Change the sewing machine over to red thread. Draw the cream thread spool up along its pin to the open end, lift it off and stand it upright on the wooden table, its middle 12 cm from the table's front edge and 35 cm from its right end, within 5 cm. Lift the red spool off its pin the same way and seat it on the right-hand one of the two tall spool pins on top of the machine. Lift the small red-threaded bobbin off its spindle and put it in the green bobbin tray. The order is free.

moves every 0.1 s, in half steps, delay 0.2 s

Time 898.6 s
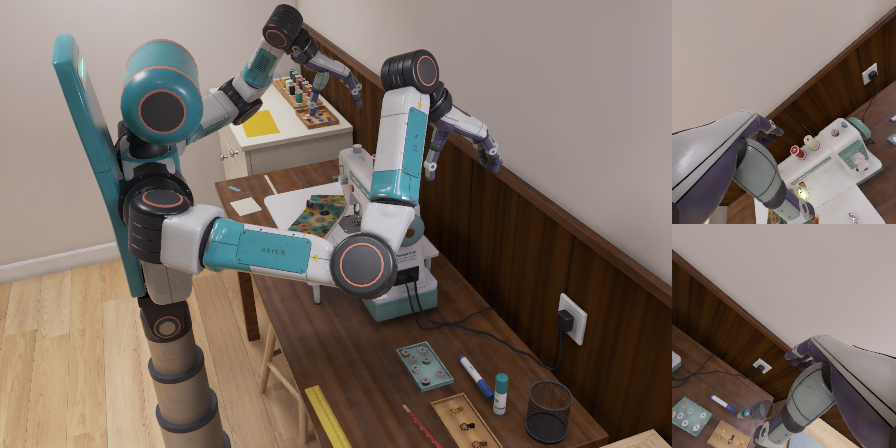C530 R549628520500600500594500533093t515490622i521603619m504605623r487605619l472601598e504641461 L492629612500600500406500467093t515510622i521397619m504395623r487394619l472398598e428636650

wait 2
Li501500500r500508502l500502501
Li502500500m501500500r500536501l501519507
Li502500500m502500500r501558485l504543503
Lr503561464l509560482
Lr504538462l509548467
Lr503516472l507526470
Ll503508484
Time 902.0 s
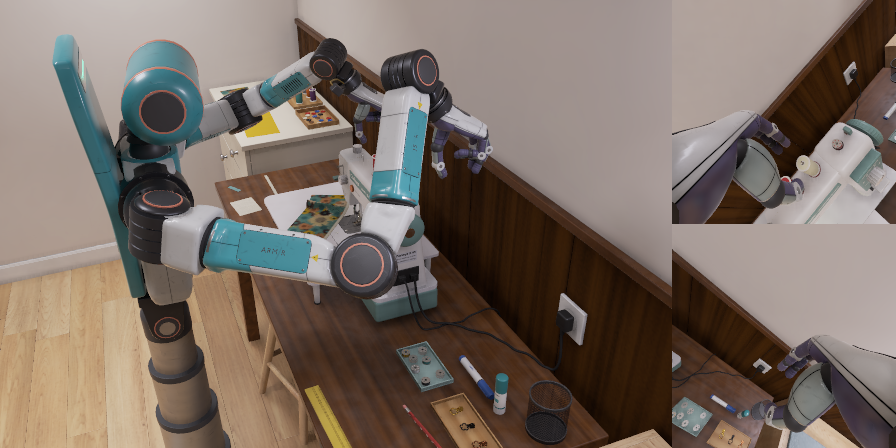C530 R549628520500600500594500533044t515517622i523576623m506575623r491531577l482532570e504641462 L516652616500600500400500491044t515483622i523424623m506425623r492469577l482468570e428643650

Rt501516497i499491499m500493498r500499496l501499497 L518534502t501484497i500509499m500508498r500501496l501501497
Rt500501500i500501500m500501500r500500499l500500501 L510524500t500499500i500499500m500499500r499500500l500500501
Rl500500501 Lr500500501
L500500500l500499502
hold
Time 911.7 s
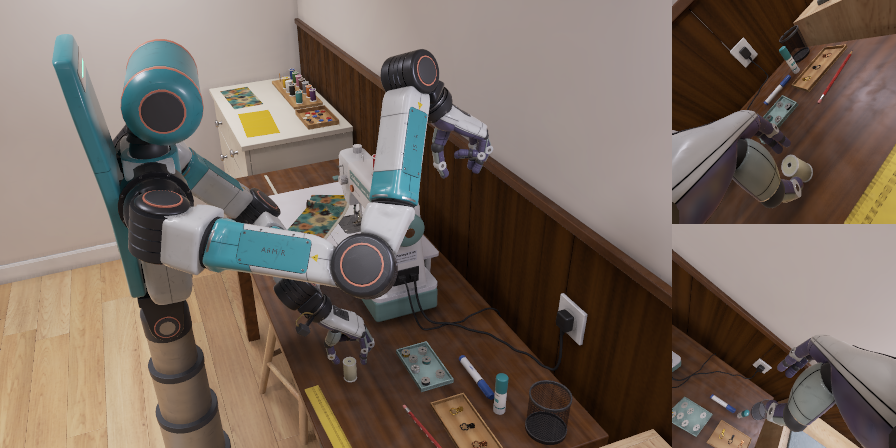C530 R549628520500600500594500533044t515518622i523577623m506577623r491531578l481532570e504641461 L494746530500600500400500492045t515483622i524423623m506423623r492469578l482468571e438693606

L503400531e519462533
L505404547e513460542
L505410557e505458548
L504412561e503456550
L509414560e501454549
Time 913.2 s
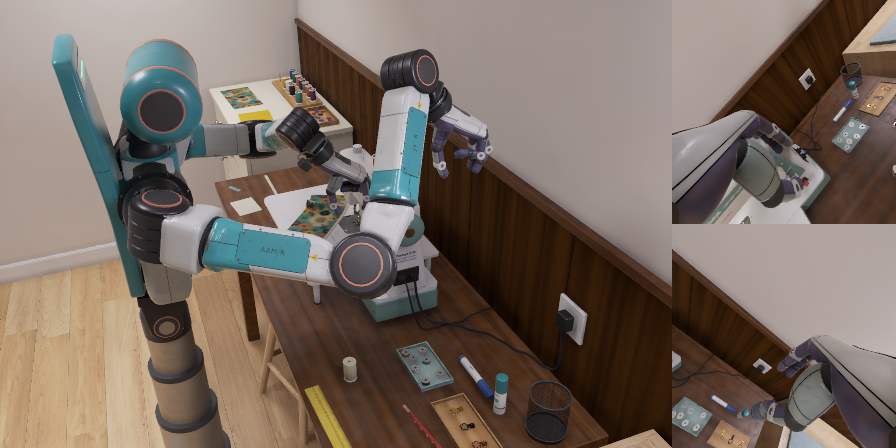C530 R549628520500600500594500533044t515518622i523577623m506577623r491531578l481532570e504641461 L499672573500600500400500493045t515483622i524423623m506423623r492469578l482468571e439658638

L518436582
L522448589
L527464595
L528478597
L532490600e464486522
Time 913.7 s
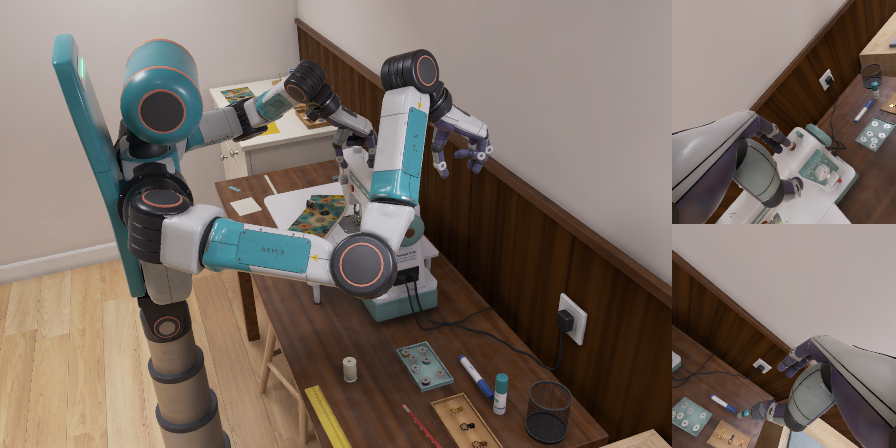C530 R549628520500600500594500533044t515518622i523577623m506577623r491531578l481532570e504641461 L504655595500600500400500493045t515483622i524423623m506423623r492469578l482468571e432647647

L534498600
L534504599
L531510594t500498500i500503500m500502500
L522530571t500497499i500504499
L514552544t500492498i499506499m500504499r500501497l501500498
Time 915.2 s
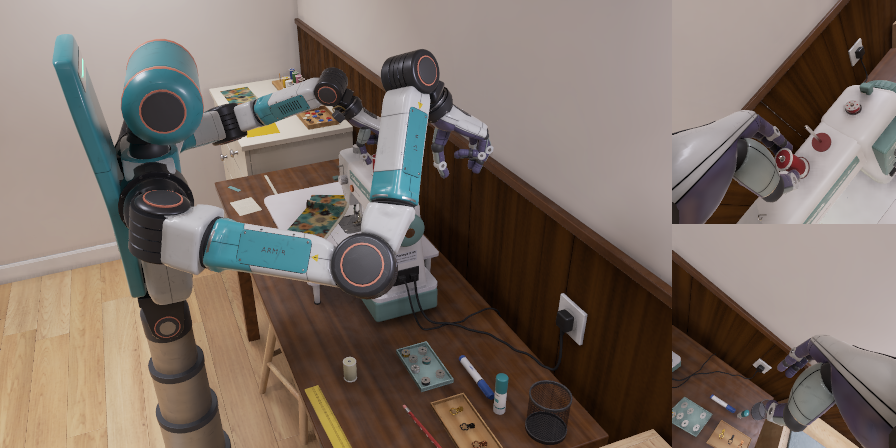C530 R549628520500600500594500533044t515518622i523577623m506577623r491531578l481532570e504641462 L516672630500600500400500493026t515473622i524433623m506432623r491469578l481468570e417652653

Lt502486495i499507498m500506497r501501496l502501496
Lt502485495i499508498m500507497r501501496
Lt502484495i499509498m500509497r500501496l502500496
Lt501485496i499510498r500501496l502500496
L500498500r500501496
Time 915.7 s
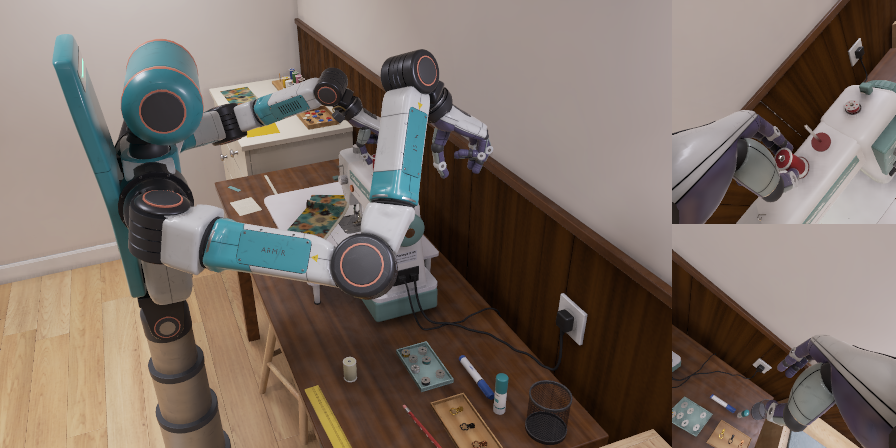C530 R549628520500600500594500533044t515518622i523577623m506577623r491531578l481532570e504641461 L516672630500600500400500493023t515471622i524433623m506433622r492470575l483469567e417652652

L500490500r500501496l501501496
L498482500t502485495i498509498r500501496l500501496
L498468500
L498456500r500501496l500500497
L498448500
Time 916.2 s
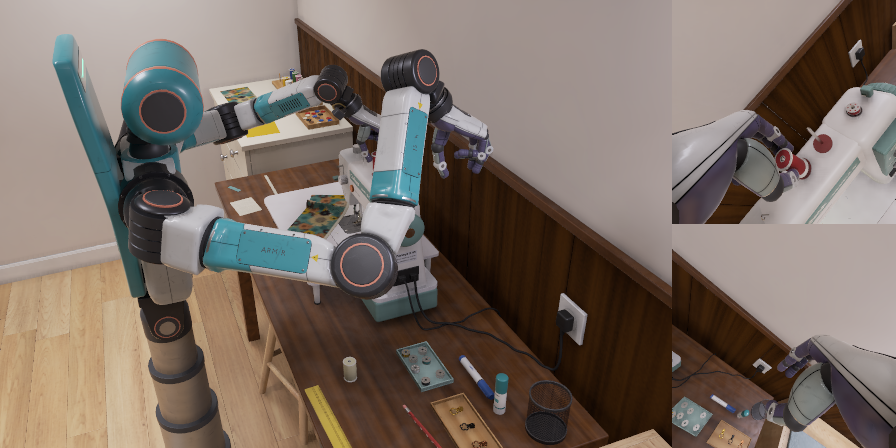C530 R549628520500600500594500533044t515518622i523577623m506577623r491531578l481532570e504641461 L516670630500600500400500493023t515472622i524434623m507433623r492471569l483470560e418651653

L500448500r500500496
L500452500
R500500500 L500460498
L503470488
L507478479r500500497l501499500
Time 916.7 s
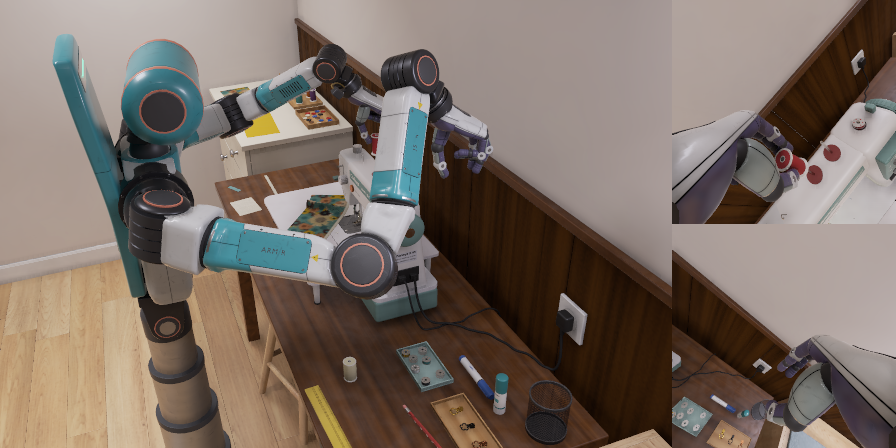C530 R549628520500600500594500533044t515518622i523577623m506577623r491531578l481532570e504641461 L516657631500600500400500493023t515472622i524434623m507434623r492472566l483470557e421646652

L512490466e523490491
L514498456
R498498500 L514506456
L513512462
L508516475
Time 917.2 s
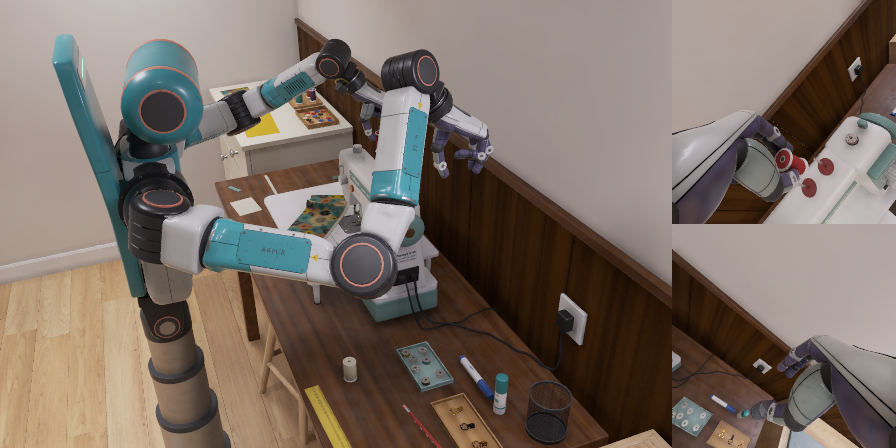C530 R549628520500600500594500533044t515518622i523577623m506577623r491531578l481532570e504641461 L519653622500600500400500493023t515472622i524434623m507434623r492472564l483469556e427644650

L503514486
L501508494
hold
hold
hold
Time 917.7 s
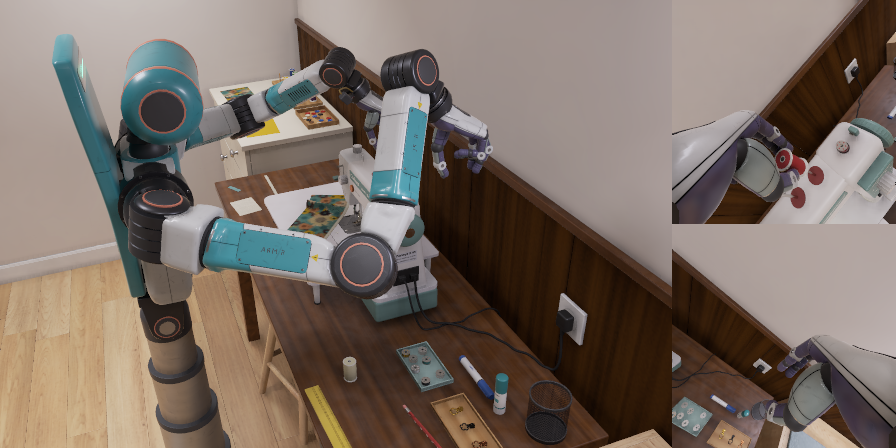C530 R549628520500600500594500533044t515518622i523577623m506577623r491531578l481532570e504641462 L521657618500600500400500493023t515472622i524434623m507434623r492472564l483469556e430646648

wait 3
L498502500
L498504501
L498506501t503484495
L500506500
L500506498
L499506498
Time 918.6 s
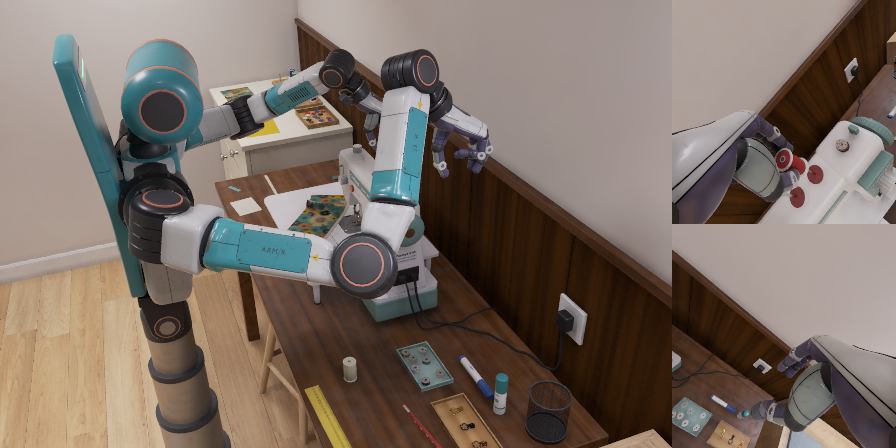C530 R549628520500600500594500533044t515518622i523577623m506577623r491531578l481532570e504641462 L520658618500600500400500493023t516472622i524434623m507434623r492472564l483469556e429646648

hold
hold
hold
L498498501
L498500501
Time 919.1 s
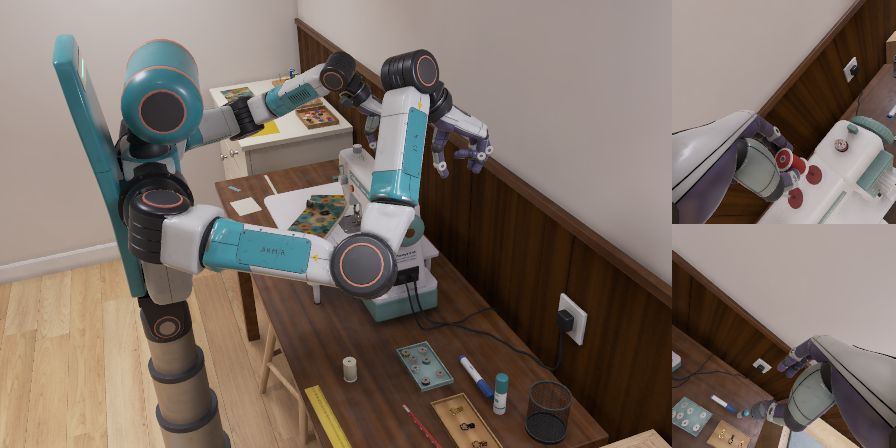C530 R549628520500600500594500533044t515518622i523577623m506577623r491531578l481532570e504641461 L521659618500600500400500493023t516472622i524434623m507434623r492472564l483469556e429647648

L498514500
L500528500
L500534498
L500536498
L498536500
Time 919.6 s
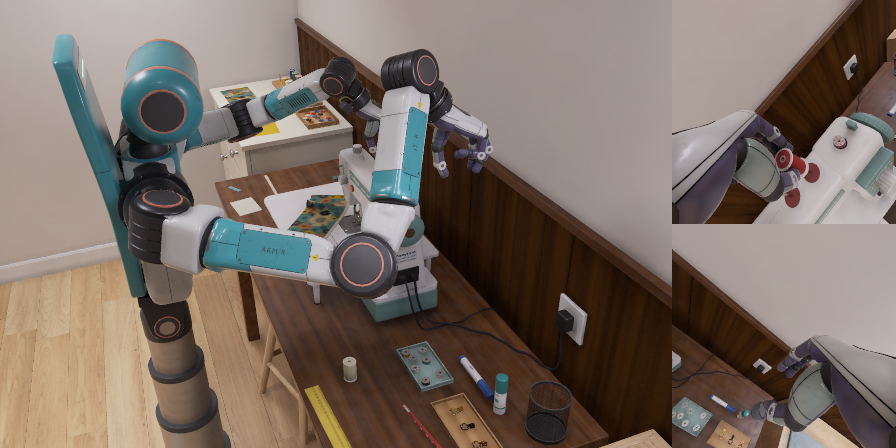C530 R549628520500600500594500533044t515518622i523577623m506577623r491531578l481532570e504641462 L520663618500600500400500493023t516472622i524434623m507434623r492472564l483469556e428649649

L498530501
L500524500
L500518498
hold
L498502500
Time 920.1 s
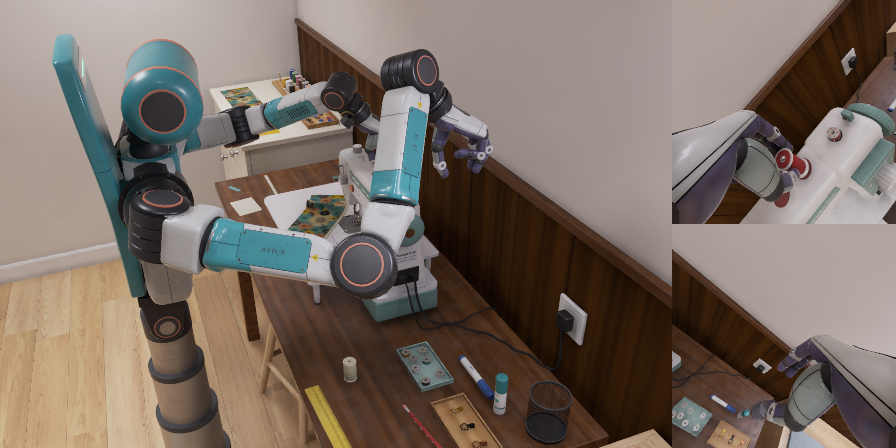C530 R549628520500600500594500533044t515518622i523577623m506577623r491531578l481532570e504641461 L521672618500600500400500493023t516472622i524434623m507434623r492472564l483469556e426653648

Lt501484495m499507498
R500500500
Lt500488497i499506499m500505499
Lt500496499i500502500m500502499r500500499l500500501
Lt501500500i500499500m501500500r500501500l499500500
Lt501501500m500499500r499500500l501500500
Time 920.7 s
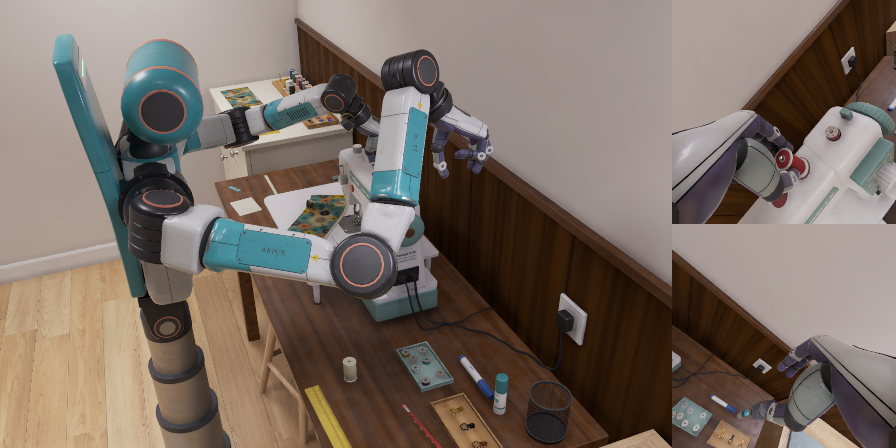C530 R549628520500600500594500533044t515518622i523577623m506577623r491531578l481532570e504641461 L521672618500600500400500493023t516472622i524434623m506434623r492472564l483469556e426653649

Li500499500m500499500r500499500l501500500
R500498500 L500502500t500501500r500499500
L502500500t500503500i500498500m500497500
Lt499507500i500494500m500494500r500500503l500500502
R500500500 Lt499508500i500493500m500493500l499500509
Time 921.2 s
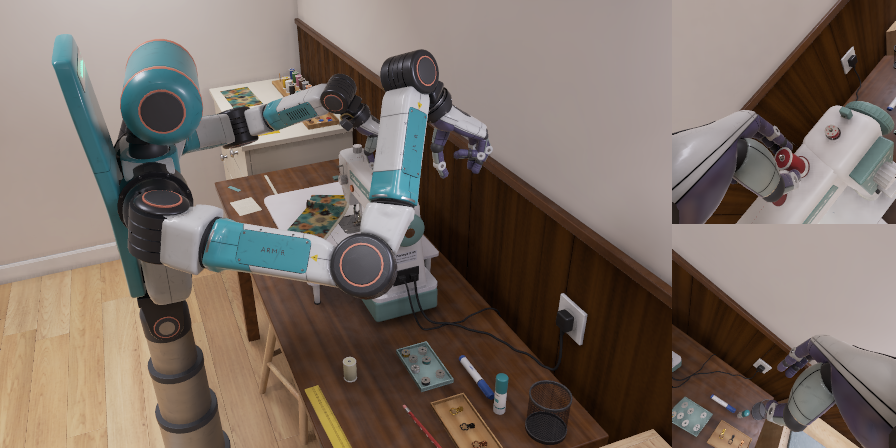C530 R549628520500600500594500533044t515518622i523577623m506577623r491531578l481532570e504641462 L520672618500600500400500493027t516474622i524431623m506432623r492471565l483469556e425653648

Lt499505500r499499509l499500507
R498500500 Ll499499509
Ll500499506
Lr500499503l500499504
Lr500499503l500499502
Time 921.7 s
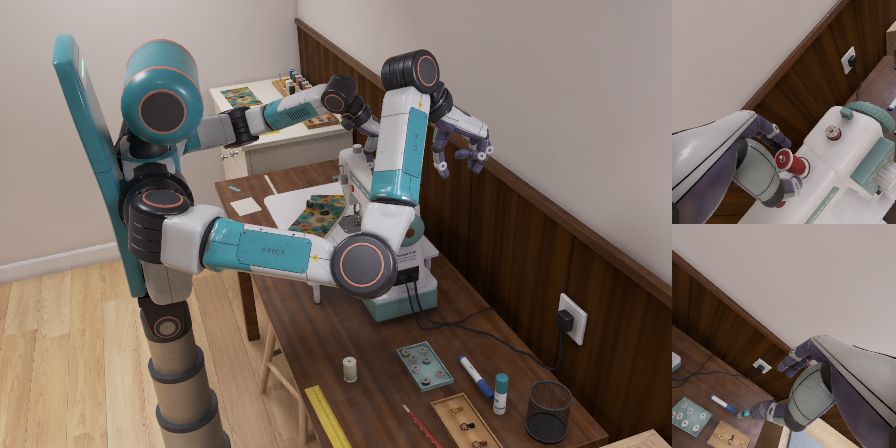C530 R549628520500600500594500533044t515518622i523577623m506577623r491531578l481532570e504641462 L521672618500600500400500493042t515481622i524424623m506424623r492471573l482469564e426653648

R497500503t500502500i500498500m500498500 L498496500l500499502
R493506521500496500500t500505500i500495500m500495500e500498500 L498478500r500499502
R486514544500494500500t500510498m500496499r500500499l501500499e501490502 L498456500l500500503
R478524567500492500500t500501500i500498500m500499500r500501500l501500500e503482505 L500440500
R474530584500488500500t500502500i500497500m500498500r500501500e504474507 L497432503l500500501
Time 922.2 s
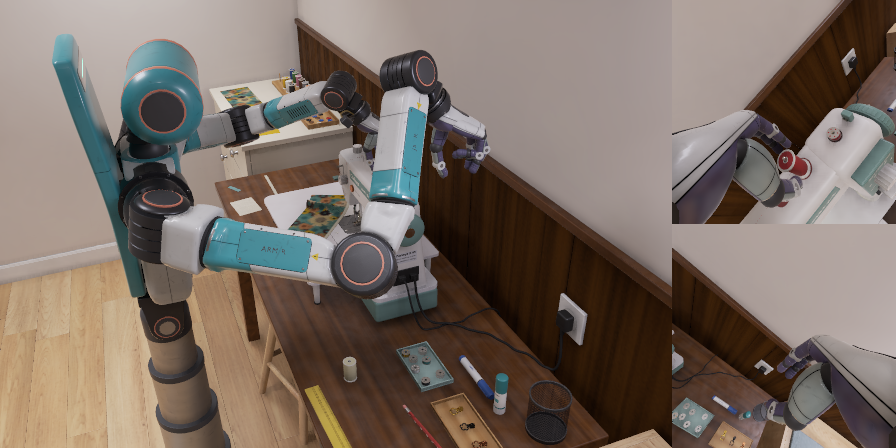C530 R548629523500600500594500535038t515521622i523574623m506574623r491531578l481532570e504640462 L520669618500600500400500493042t515481622i524424623m506424623r492469578l482468569e426652649

R473534590500486500500t501511498i500492499m500493499r500499497l501500498e507474516 L485434521
R470534592502486500500t500499500i500499500m500499500r500499500l500501501e508490535 L472442541
R469534595502488500500i500502500e508508551 L457458562
R471534598500488500500r500500501e508512563 L450470574
R469536595500486500500 L447478578
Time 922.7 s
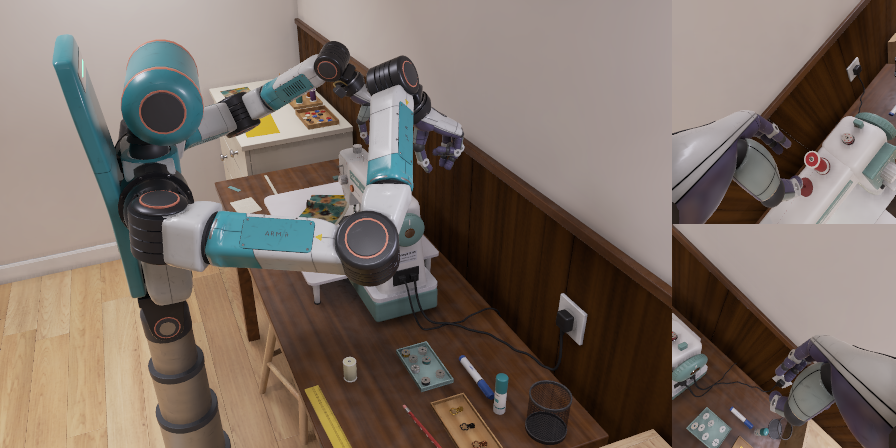C530 R541638546500600500589500545026t516528621i523569623m506570622r492531577l482532569e505635466 L516653624500600500400500493042t515481622i524424623m506424623r492469578l481468570e427645650

R470534594502486499500 L447478578
R470534592502486500500 L447478578
R472534594500488500500 L447480578
R472536594500488498500 L447480576
R471540588502488499500 L450480570
